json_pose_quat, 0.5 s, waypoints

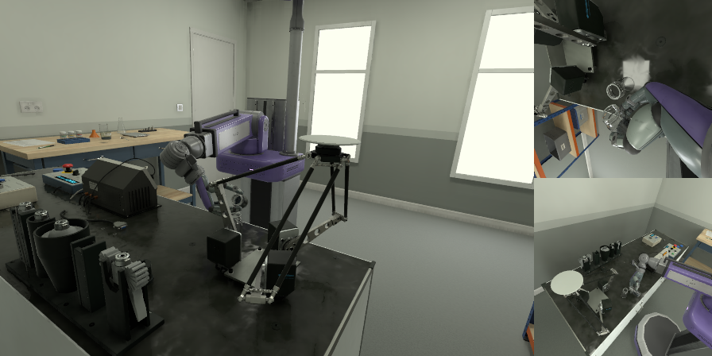R 465 271 93, -65 74 -16, 36 11 -93, 33, tips 14 19 122, 24 66 123, 7 68 123, -8 29 64, -17 31 56. Camera 1115 765 400, -82 -50 -27, -53 85 4
{"arm": {"position": [0.465, 0.271, 0.093], "rotation": [0.637, -0.655, -0.389, 0.119], "gripper": 0.033, "thumb": [0.014, 0.019, 0.122], "index": [0.024, 0.066, 0.123], "middle": [0.007, 0.068, 0.123], "ring": [-0.008, 0.029, 0.064], "little": [-0.017, 0.031, 0.056]}}

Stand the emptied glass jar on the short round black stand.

{"arm": {"position": [0.465, 0.282, 0.092], "rotation": [0.667, -0.685, -0.239, 0.168], "gripper": 0.018, "thumb": [0.018, 0.053, 0.110], "index": [0.021, 0.048, 0.118], "middle": [0.006, 0.050, 0.116], "ring": [-0.008, 0.029, 0.063], "little": [-0.017, 0.031, 0.057]}}
